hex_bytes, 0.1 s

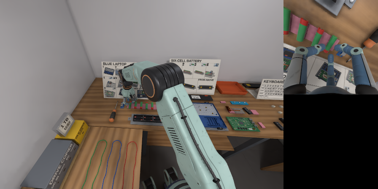R -96 587 523, 0 100 1, -100 0 6, 27, tips 0 -25 145, 17 10 144, -17 10 144. Base. Camera 637, 0 70 72, 100 0 0

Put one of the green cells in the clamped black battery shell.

800800800800800800B88800800800800800800800800800800800800
